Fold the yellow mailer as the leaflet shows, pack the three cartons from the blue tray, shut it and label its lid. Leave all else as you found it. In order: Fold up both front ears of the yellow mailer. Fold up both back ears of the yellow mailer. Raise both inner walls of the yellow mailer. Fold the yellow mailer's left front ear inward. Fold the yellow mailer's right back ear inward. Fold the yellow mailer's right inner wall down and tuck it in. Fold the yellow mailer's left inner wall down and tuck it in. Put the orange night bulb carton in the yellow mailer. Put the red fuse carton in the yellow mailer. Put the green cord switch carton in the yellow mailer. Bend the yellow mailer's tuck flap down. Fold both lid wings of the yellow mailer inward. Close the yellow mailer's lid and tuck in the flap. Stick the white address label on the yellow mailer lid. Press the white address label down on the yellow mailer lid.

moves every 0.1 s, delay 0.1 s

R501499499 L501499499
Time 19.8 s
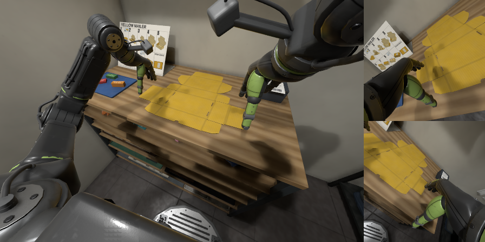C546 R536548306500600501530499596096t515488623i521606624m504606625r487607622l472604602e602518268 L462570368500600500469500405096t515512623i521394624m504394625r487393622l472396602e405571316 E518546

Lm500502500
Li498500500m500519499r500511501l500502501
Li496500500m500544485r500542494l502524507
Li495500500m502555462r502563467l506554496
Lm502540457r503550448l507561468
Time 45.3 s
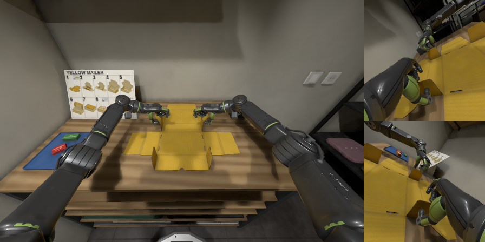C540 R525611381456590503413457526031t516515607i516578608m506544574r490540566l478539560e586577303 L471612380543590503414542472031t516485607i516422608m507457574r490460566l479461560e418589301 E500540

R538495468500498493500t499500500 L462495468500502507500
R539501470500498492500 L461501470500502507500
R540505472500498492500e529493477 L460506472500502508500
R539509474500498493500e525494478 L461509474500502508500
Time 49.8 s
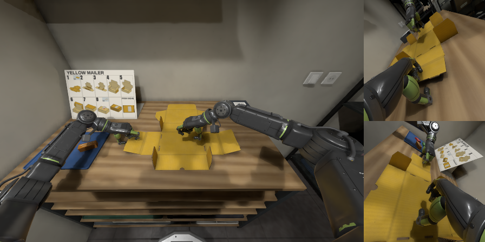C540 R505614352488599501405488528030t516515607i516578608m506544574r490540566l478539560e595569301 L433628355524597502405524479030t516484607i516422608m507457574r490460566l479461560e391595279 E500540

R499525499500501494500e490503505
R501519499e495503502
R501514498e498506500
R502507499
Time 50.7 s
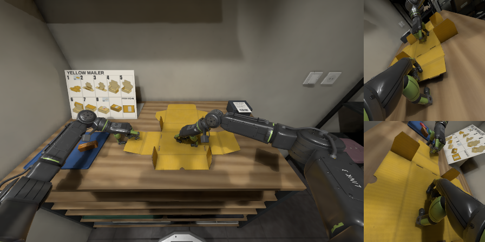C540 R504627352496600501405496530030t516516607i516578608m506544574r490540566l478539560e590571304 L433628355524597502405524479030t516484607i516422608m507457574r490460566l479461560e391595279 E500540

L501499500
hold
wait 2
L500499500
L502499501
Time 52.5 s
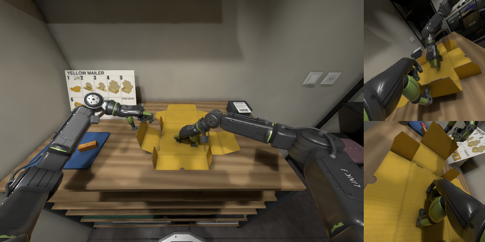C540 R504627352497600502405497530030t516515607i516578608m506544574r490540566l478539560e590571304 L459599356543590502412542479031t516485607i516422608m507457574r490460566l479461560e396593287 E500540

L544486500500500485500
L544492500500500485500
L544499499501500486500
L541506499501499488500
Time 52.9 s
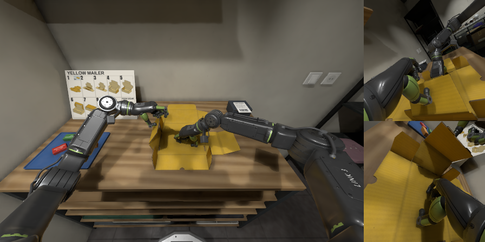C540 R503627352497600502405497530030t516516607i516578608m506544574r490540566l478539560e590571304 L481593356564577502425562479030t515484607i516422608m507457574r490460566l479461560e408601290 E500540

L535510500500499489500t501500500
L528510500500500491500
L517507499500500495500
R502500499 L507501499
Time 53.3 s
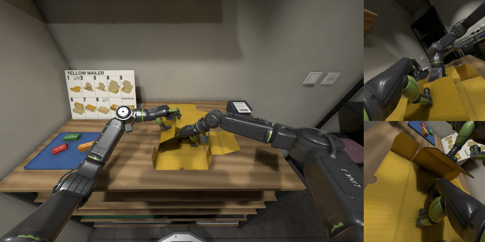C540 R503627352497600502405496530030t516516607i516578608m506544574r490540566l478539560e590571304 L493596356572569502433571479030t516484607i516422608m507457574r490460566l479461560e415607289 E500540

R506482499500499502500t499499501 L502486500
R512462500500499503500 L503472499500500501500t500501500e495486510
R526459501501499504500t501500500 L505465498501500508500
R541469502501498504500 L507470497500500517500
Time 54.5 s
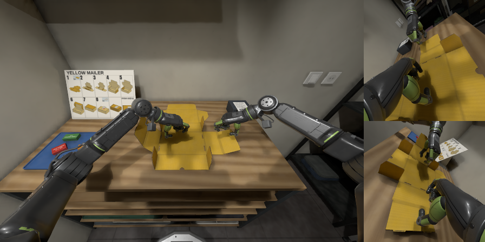C540 R553611357483599502404483524031t516515607i516578608m506544574r490540566l478539560e613569285 L494614352512599502405512470030t516484607i516422608m507457574r490460566l479461560e412593297 E500540

R529521499500498503500 L499530498499499507500
R517528497501498503500e500510498 L499523499
R507528497501498503500 L499518499
R502523498500499503500 L499512499
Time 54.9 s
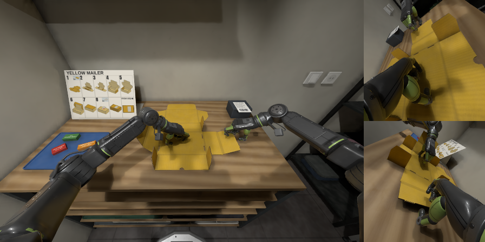C540 R564623357477597503405477521031t516515607i516578608m506544574r490540566l478539560e615574281 L493627352503600501405503468030t516484607i516422608m507457574r490460566l479461560e414596296 E500540

R500513498 L499506499
R499503499
Lt500501500
hold
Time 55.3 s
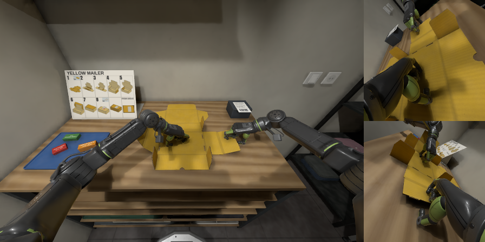C540 R564626357476597502405476521030t515516607i516578608m506544574r490540566l478539560e614576282 L494628352503600501405503468030t516484607i516422608m507457574r490460566l479461560e414597296 E500540

R497501499t501500500
R487501500500499500500
R476500500
R478491500 Lt500501500
R487479499
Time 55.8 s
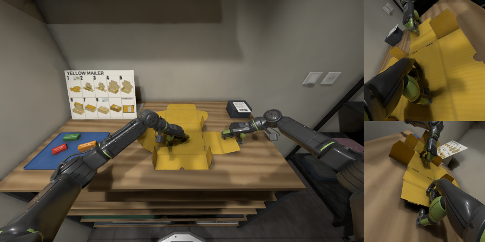C540 R558626357476597502405476520030t516516607i516578608m506544574r490540566l478539560e613577284 L494628352503600501405503468030t516484607i516422608m507457574r490460566l479461560e414597296 E500540

R489468500501500501500 Lt500502501
R485463499500500503500e501487503 L499503498
R479461499500500505500e500486504
R473461500500500508500t499500500
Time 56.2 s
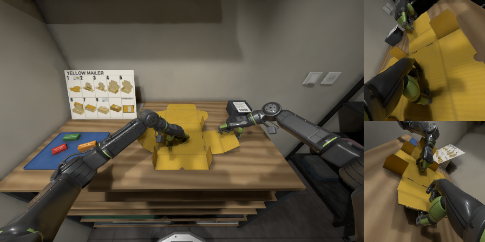C540 R554614357474597502405474520030t516516607i516578608m506544574r490540566l478539560e613573284 L494628352503600501405503468031t516485607i516422608m507457574r490460566l479461560e414597296 E500540

R468464500500500511500
R465468500500500513500
R461474499500500514500 Lt501501500
R457479499500501514500
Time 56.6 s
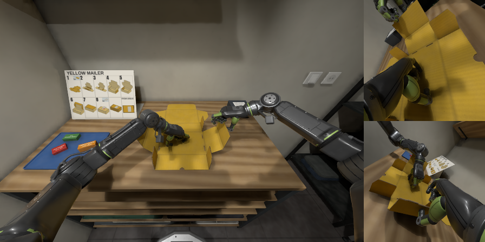C540 R540599357459591502410460519031t516515607i516578608m506544574r490540566l478539560e612571287 L494628352503600501405503468031t515485607i516422608m507457574r490460566l479461560e414597296 E500540

R455486499500500514500t500501499e488511509
R456492499500500515500e486515509
R457500499500500514500e484520508
R459506499500501512500e482523508
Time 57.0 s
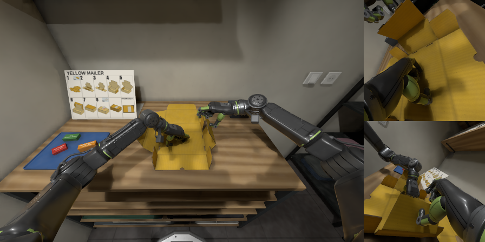C540 R521592357441580501421441520030t516516607i516578608m506544574r490540566l478539560e606576290 L494628352503600501405503468030t516484607i516422608m507457574r490460566l479461560e414597296 E500540

R464509499500501511500e482524506
R472510499501500509500t500499500e484521504
R484507499501500506500
R497502499500500501500
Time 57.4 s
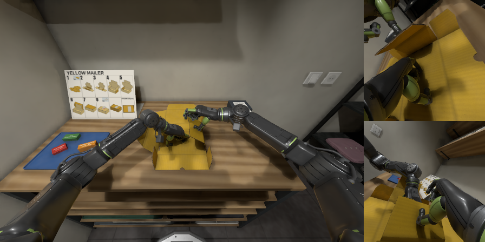C540 R504595357427569502433429520030t516516607i516578608m506544574r490540566l478539560e598587293 L494628352503600501405503468030t516484607i516422608m507457574r490460566l479461560e415597296 E500540

R520490499500500494500
R541481499500500489500t500499500
R552484500500500486500e524469491 Lt500502500
R555493499500500485500e521473490 L499500498500500500500
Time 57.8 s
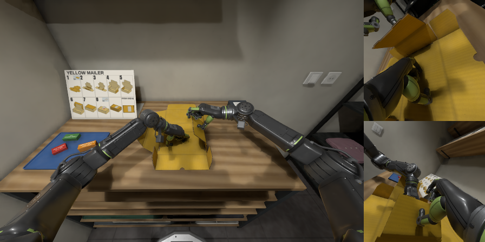C540 R516591357435576502426436520030t516516607i516578608m506544574r490540566l478539560e606577290 L494628352503600501405503468030t516484607i516422608m507457574r490460566l479461560e415597296 E500540

R556504500500500484500e518479488 L499484498502502500500
R553508499500500484500 L498465497504504500500
R533488498500499486500 L494454492505504500500t501500500
R510465496500499488500 L489455485504504501500t500499500
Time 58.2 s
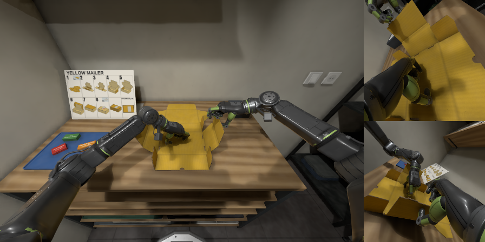C540 R540593357455589502413455520031t516515607i516578608m506544574r490540566l478539560e612569286 L493619351503600505404504472031t516485607i516422608m507457574r490460566l479461560e412592297 E500540

R490461489500499489500 L483460477504505501500
R478472483499499490500 L478466472504505501500
R465491487499499490500e489484513 L476471468504504501500e472487489
R456507495500499490500e480488521 L476473467504504501500
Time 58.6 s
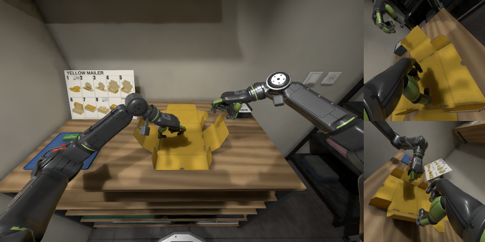C540 R537580353468595501407468519031t516515607i516578608m506544574r490540566l478539560e612562288 L487604343502599511402504478031t516484607i516422608m507457574r490460566l479461560e405588296 E500540

R453515499500499490500e474492525 L476476469504505501500
R455517500500499490500e471494524 L477478470503505501500
R459516501500499490500e470494523 L479481472503505501500
R463514501501499490500e470492520 L482482474504505501500
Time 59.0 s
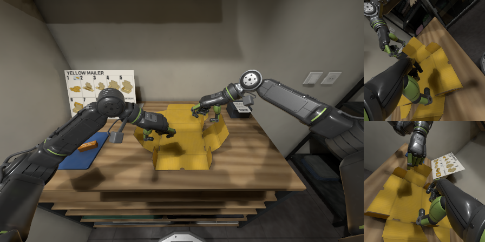C540 R517587352485599500403485518031t516515607i516578608m506544574r490540566l478539560e598557300 L476592328501598519401504486030t516484607i516422608m507457574r490460566l479461560e391581288 E500540

R470512500501499490500 L485485478504504501500
R477509499500499491500 L488488482503504501500
R487503500500500495500 L494492490502503500500
R496501499500500498500
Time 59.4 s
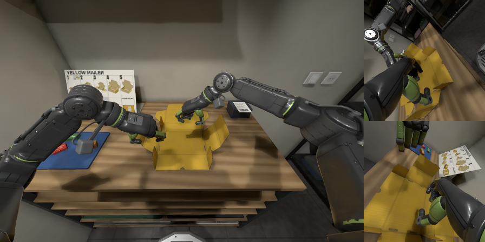C540 R506592352498600500401498516031t516515607i516578608m506544574r490540566l478539560e590554305 L470586320501597524400503492030t516484607i516422608m507457574r490460566l479461560e387579284 E500540

L501499499
R502499499
hold
hold
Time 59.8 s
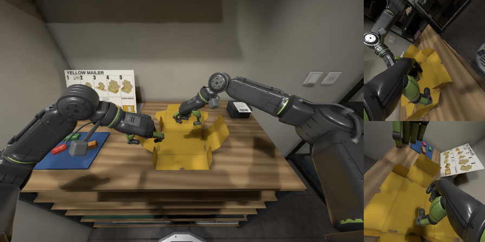C540 R505592352500600500401500516031t516515607i516578608m506544574r490540566l478539560e588553306 L469586320502597524400504493030t516484607i516422608m507457574r490460566l479461560e386579283 E500540

hold
R501498498 L500499499
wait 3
Rt500500501i500501502m500500501
Rt501496508i500507510m500501512r500499505l501499501
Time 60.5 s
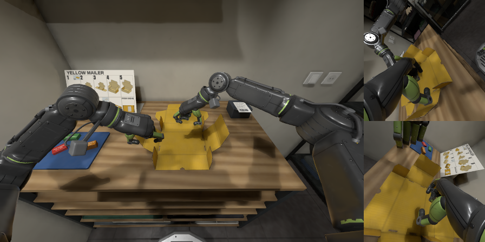C540 R505592352500600500401500516031t516515607i516578608m506544574r490540566l478539560e588553306 L469586320502597524400504493030t516484607i516422608m507457574r490460566l479461560e386579283 E500540

Rt503487514i502517516m499509531r499501525l502496512
R500499499t498478514i503521513m498538546r497526550l499510538
Rt499479508i505515506m498559536r497556549l493542546
Rt499487502m499551517r499557528l491563528
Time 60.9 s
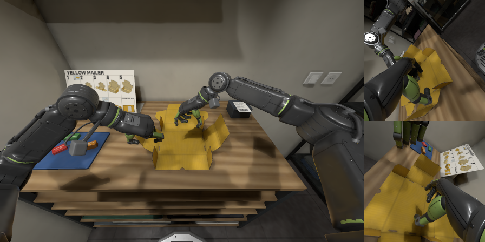C540 R505592352500600500401500516081t516494624i519602625m504578623r488564617l477550600e588553306 L469586320502597524400504493030t516484607i516422608m507457574r490460566l479461560e386579283 E500540

Rt500495499i502504499m500525501r500537505l495550505
Rt499497499i501503499m500509499r500517498l499526493
Rr500510498l500510495
Ri500501500
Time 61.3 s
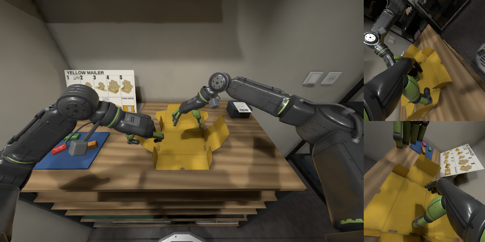C540 R505592352500600500401500516096t515488623i521605624m504605625r488603622l472600605e588553306 L469586320502597524400504493030t516484607i516422608m507457574r490460566l479461560e386579283 E500540

Lt501502503i499497505
Lt502509512i498489514
Lt502518516i499479516
Lt498523511i500478509
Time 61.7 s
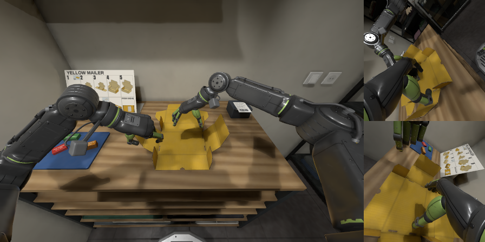C540 R505592352500600500401500516096t515487623i521606624m504606625r488607621l472602603e588553306 L469586320502597524400504493041t517490616i514413619m507457574r490460566l479461560e386579283 E500540

Lt498518504
Lt499509500
Lt499503499i501499500
Rl500502499
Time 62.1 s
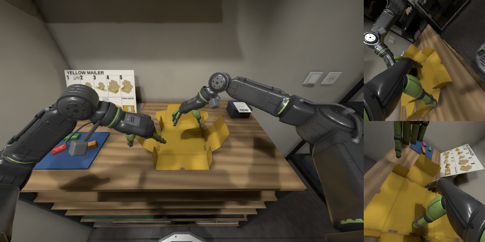C540 R505592352500600500401500516096t515487623i521606624m504606625r488607621l472603603e588553306 L469586320502597524400504493071t516511623i515395624m507457574r490460566l479461560e386579283 E500540

hold
R500502499t500511501i500492501m500493500r500494500l500495503 L500502499t500490501i500505501
R494520499t500518501i500484501m500487500r500488500l500491505 L501515499t500482502i500511502
R488540498t500516501i500485501m500487500r500488500l501491504 L502529499t500484501i500513501
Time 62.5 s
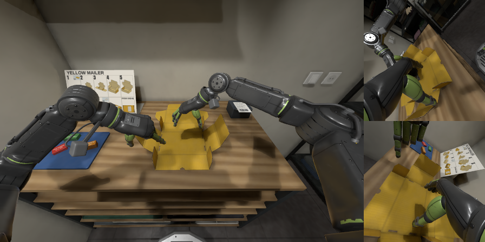C540 R504593352500600500401500517093t515494624i521600625m504602625r488603622l472601604e588554306 L469587320502597524400504493064t515506624i515398625m507457574r490460566l479461560e386579283 E500540

R487550497t500507500i500490500m500487500r500488500l501490504e494523502 L502536501t500487500i500513500
R490549497t500504500m500495500r500495500e492522503 L502537503t500488500i500511500
R495542498t500501500i500501500m500499500r500494500e496520500 L502534505t500486500i500512500
R499535498t500508500i500497500m500499500r500497500e496520500 L502532506t500488500i500512500
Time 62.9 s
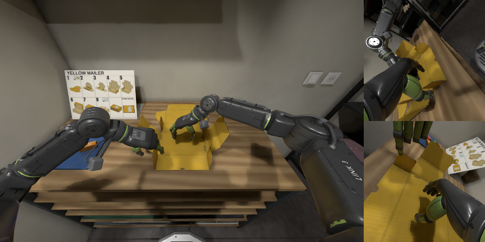C540 R499615352500600499401500516067t515506624i521587625m504589625r488590622l473588609e585563307 L470604321502597524400504493037t515487624i515415625m507457574r490460566l479461560e385585277 E500540

R500525499t500501500i500499500m500498500e498514499 L501526506t500497500i500512500
R501519499e499509499 L501521504t500499500i500505500
R501511499m500499501 L501511502t500499500i500504500
Lt500501500
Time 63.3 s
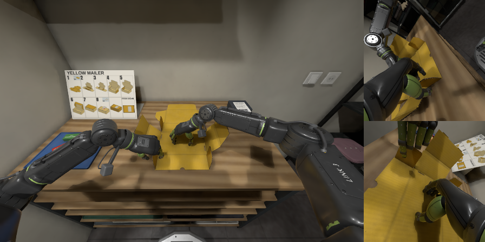C540 R498623352499600501401499517062t515508624i521585625m504587625r488587622l473588610e584569307 L470615324502597524400504493024t515480624i515427625m507457574r490460566l479461560e385591275 E500540

R503511499t500498501i500503500 Lt501492498i501510498m500500499r500500499l500500499
Lt500499500i500501500m499500500r500500501l501500500
Ri500504500 Lt500491499i500508499m500500499r500500499l500500499
Lt499502501i499496501m500500501r500500501l500500501
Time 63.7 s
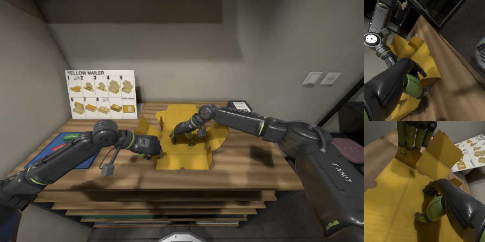C540 R498623353499600501401499517063t515507625i521587625m504585625r488587622l473588610e584568308 L470615324502597524400504493017t515476624i516432625m506457574r490460566l479461559e385591275 E500540

R504512498m500502501 L501499501
hold
Rt500498500m500503501
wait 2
L500500502t500494500i500505500
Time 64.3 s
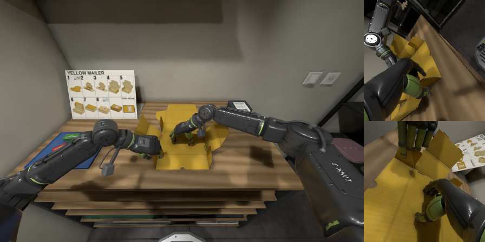C540 R498623353500600501401499517064t515507624i521587625m504585625r488587622l473588610e584568308 L470615324502597524400504493020t515478625i515429625m506457575r490460566l478461560e385591275 E500540

Rm500504501
L500499502t500494500i500506500
Rm499504502 Lt500495500i500506500
Lt500495500i500506500
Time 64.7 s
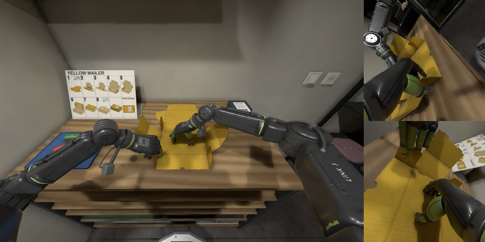C540 R498623353499600501401499517064t515508624i521587625m504585625r488587622l473588610e584568308 L470615325502597524400504493012t515472625i515434626m506457574r490460566l478461560e385591275 E500540

Rt500497500m499505502 Lt500495500i500506500
Lt500495500i501506500
Ri500499500 Lt500495500i501506500
Rm500506502 Lt500495500i501506500
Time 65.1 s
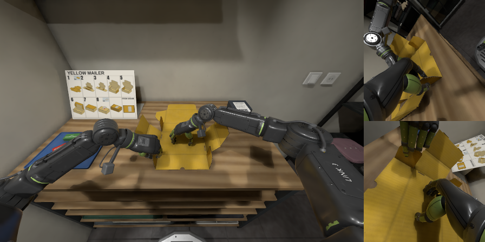C540 R498623353499600501401499517064t515507624i521588625m504585625r488587622l473588610e584568308 L470615325502597524400504493002t515466625i516441626m506457574r490460566l478461560e385591275 E500540

Lt500495500i501506500
Ri500499500m500507502 L501500500t500495500
Lt500496499i500505499l501500499
L502499503498500500500t501487495i502513495m500500498r500500498l501500498
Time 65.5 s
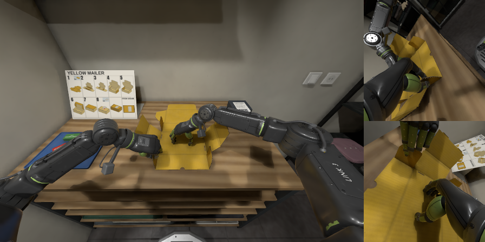C540 R498623353499600501401499517064t515507624i521587625m504585625r488587622l473588610e584568308 L470615325502597525400504493000t515462625i517447626m506457574r490460566l478461560e385591275 E500540

Rm499507501 L503497506496500500500t503477490i504522490m500500497r500500497l501500497
Rm499508501 L502494510492500500500t503474488i505525487m500500497r500500497
L501493513488500500500m500500497r500500497l500500497
L501493517487500499500i505525487m500500497r500500497
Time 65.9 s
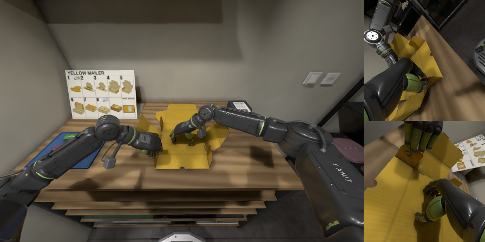C540 R498623353499600501401499517063t515508624i521587625m504586625r488587622l473588610e584568308 L471613327502599515400503493000t515460624i517448625m506457571r490460563l479461557e389591281 E500540

Rt500496500 L500493520487500499500m500500497r500500497l501500498
Rm500508502 L499494523487500499500m500500497r500500497l501499498
L500496526487499499500
Rt500495500 L500500528489499499500i505525488m500500497r500499497l500500498
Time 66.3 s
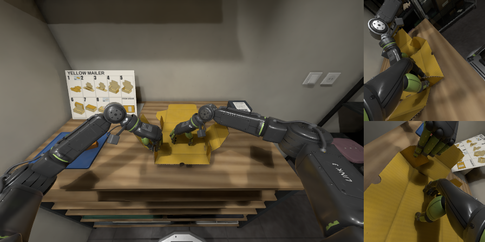C540 R498623353499600501401499517063t515508624i521587625m503586625r488587622l473588610e584568308 L471611333504600497400504492000t516460624i517449625m506457568r490460560l479460555e394589287 E500540

Rm501508502 L500504528491500499500m500500497l500500498
L500508525493500500500
Rt500494500 L500511523495500500500m500499498r499499498l500499499
L499513520
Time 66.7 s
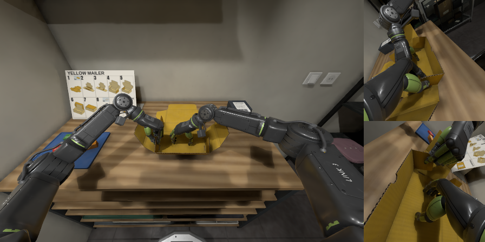C540 R498623353499600501401499517063t515508624i521587625m503586625r488587622l473588610e584568308 L471612343505598482400504492000t516460624i517449626m506457565r490459558l479460552e403588295 E500540

L499513516
Rm501509501 L500509509m500499499r500498499l500499499
R503512497t500493500
hold
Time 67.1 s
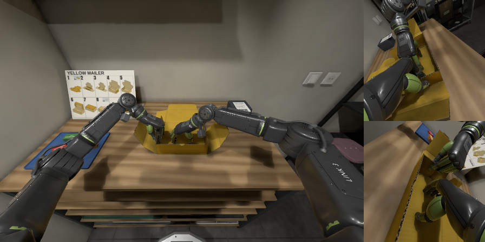C540 R498623353499600501401499517063t515508624i521587625m504586625r488587622l473588610e584568308 L471616349506598479400504492000t516460624i517449626m506455563r490458556l478459551e408587298 E500540

L499502501
L499501501t502479492i504521491
L499496502t500492497i501508497
R503510497499499499500t499492500 L499491503t500501500i500499500
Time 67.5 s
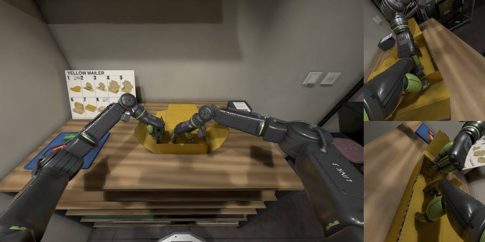C540 R498623353499600501401499517064t515508624i521587625m504587625r488587622l473588610e584568308 L471616349506598479400504492000t516460624i517448626m506455563r490457556l478458551e408587298 E500540

R503495497500498499500 L499492503t500502500i500497500
R504476498501497500500 L501494502t499504500i499495500
R506459503503497501500t500505500i500498500m500498500 L508487500502499501500t499515499i498483499m500499503r500501502l500501501
R511454508503497500500t501522499i500491500m500490499 L518476499504498501500t499527499i498472499m500501507r500502506l501502505
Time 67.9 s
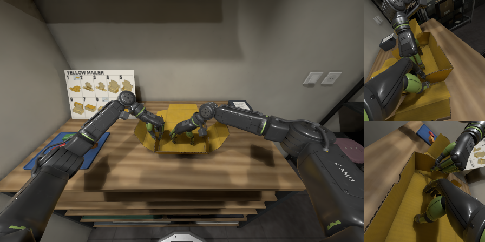C540 R499616352499600502401499514075t514501625i521586625m505595626r488587622l473588610e586564306 L471613350505598480400503491000t516465625i516445626m506455563r490457556l478458551e408585298 E500540

R520463516503497500500t501504500i500501500m499497499 L531484500506497502500t500527500i499471500m500504506r500501505l500502504
R528473526503498500500t500501500i500501500m500499499e504489498 L542499502506497502500t500517500i500482500m500502506r500501503l501502504
R533483531502498501500t500492500i500505500m500499500e501492500 L546509504505498501500m500500505r500502504l500501504
R534488533502497501500e497497502 L544514503505498501500t500501500e524504508
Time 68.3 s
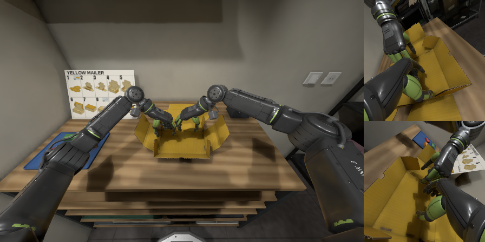C540 R507603360499600507401498511061t515510625i521585625m504589625r488587622l473588610e587560306 L483608351503599487401502488041t515492625i515415625m506457570r490459561l478461555e413584302 E500540

R533493532503497500500 L535519502506498502500r500501503l500500503
R531495530504497500500t500499500 L526522501506498501500m500500501
R529502528503497499500 L514526499506497501500r500499501
R525507526503498500500 L505524498506497501500r500499501
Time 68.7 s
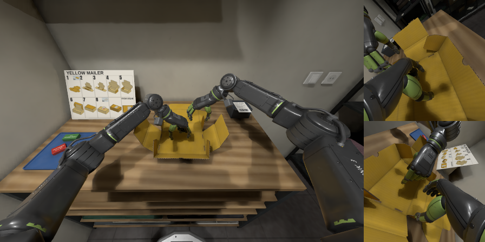C540 R523600376497599511400497506065t515507625i521586625m504587625r488587622l473588610e583560307 L499618352501600495401500485043t515493625i515413625m506456574r490461565l478461559e422589303 E500540

R516516520503498500500 L500521498
R508524512503497499500 L499518499501500500500
R502526507504497499500 L498512499
R500522504504498500500
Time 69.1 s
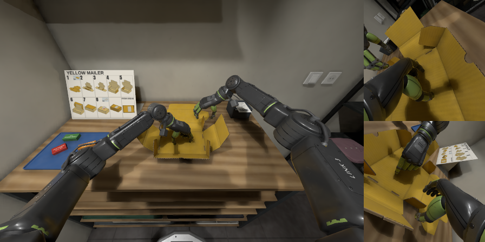C540 R529606384497599514400497502065t515507625i521586625m504587625r488587622l473588610e578563309 L501624353501600500401501483044t516494624i515414625m506457574r490460566l478461560e422592302 E500540

R499514502
Lt499499500
hold
R500499500 Lt499498500
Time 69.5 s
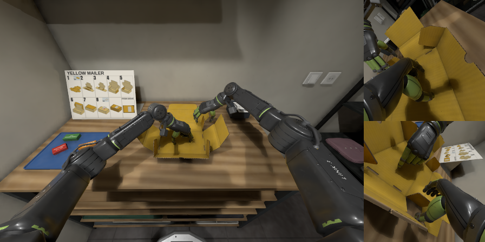C540 R529613386496598518400496500065t515507625i521586625m504587625r488587622l473588610e577567310 L500624353501600501401501483044t516494624i515414625m506457574r490460566l478461560e422592302 E500540

hold
Rt500504500i500495500m500495500r500495500l500499500
Rl500498500
R500499500500501501500t500504500i500495500m500495500r500495500
Rt500504500i500495500m500495500r500495500l499501499 Lt498497501i500498501
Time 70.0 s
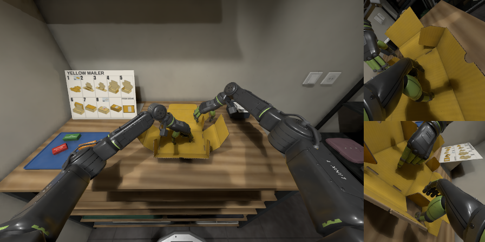C540 R529613386497598518400496500058t515509625i521583625m504583626r488584622l473585610e577567310 L501624353501600501401501483044t516494624i515414625m506457574r490460566l478461560e422592302 E500540

R501499500t500504500i500495500m500495500r500495500l499503498
Rt500504500i500495500m500495500r500495500l499503498 Lt498497500
Rt500504500i500495500m500495500r500495500l499508498 Lt498498500i500499500
Rt500504500i500495500m500495500r500495500 Lt500491500i501508500m500500499r500500499l501500499
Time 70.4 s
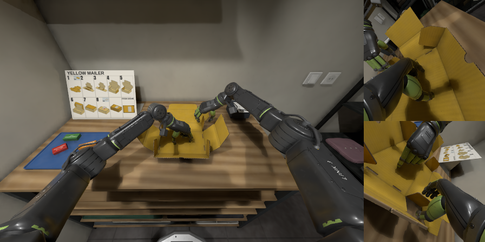C540 R530613386496598518400496501048t515514625i521577625m504577626r488578622l474582611e577567310 L500624353501600501401501483043t516493625i515414626m506457574r490460566l478461560e422592302 E500540

Rt500504500i500495500m500495500r500495500 Lt500482499i501518498m500500497r500500497l501500497
Rt500505500i500495500m500494500r500495500 Lt501477498i502522497
Rt500505500i500495500m500494500r500495500 Lt500479498i501519498m500500497r500500497l501500497
Rt500505500i500495500m500494500r500495500 Lt500487499i501504500m500500497r500500497l501499497
